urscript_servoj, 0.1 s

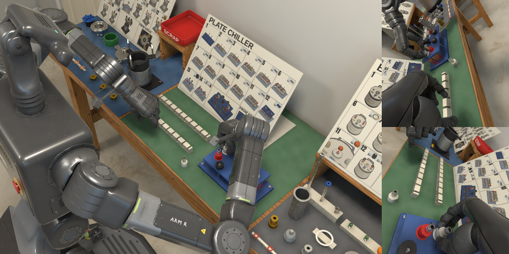R joints 55 43 -46 97 84 -74 -34, 491 -160 78, 1 2 -100, 30 95 2, 11, tips 16 32 124, 25 59 126, 6 58 125, -10 43 56, -22 42 51. L joints 80 50 -89 137 52 -59 23, 350 70 89, 18 7 -98, -39 92 -1, 23, tips 15 -20 125, 15 -74 126, 6 -43 74, -10 -40 66, -21 -39 60. Torso joints 250. Base. Camera -105 -747 1103, 41 53 -75, 79 -61 0
servoj([0.9552, 0.7580, -0.7983, 1.7008, 1.4612, -1.2893, -0.5905]) # right
rq_move(225) # right
set_thumb([0.016, 0.032, 0.124]) # right
set_index([0.025, 0.059, 0.126]) # right
set_middle([0.006, 0.058, 0.125]) # right
set_ring([-0.010, 0.043, 0.056]) # right
set_little([-0.022, 0.042, 0.051]) # right
servoj([1.3941, 0.8649, -1.5462, 2.3891, 0.9108, -1.0319, 0.4042]) # left
rq_move(194) # left
set_thumb([0.015, -0.020, 0.125]) # left
set_index([0.015, -0.074, 0.126]) # left
set_middle([0.006, -0.043, 0.074]) # left
set_ring([-0.010, -0.040, 0.066]) # left
set_little([-0.021, -0.039, 0.060]) # left
set_torso([0.250])
set_base([0.000, 0.000, 0.0000])

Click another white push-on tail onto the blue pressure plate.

servoj([0.9490, 0.7585, -0.7994, 1.6986, 1.4594, -1.2841, -0.5958]) # right
rq_move(254) # right
set_thumb([0.018, 0.052, 0.117]) # right
set_index([0.022, 0.047, 0.122]) # right
set_middle([0.006, 0.049, 0.121]) # right
set_little([-0.021, 0.041, 0.052]) # right
servoj([1.3942, 0.8647, -1.5462, 2.3878, 0.9116, -1.0314, 0.4034]) # left
rq_move(193) # left
set_index([0.015, -0.073, 0.126]) # left
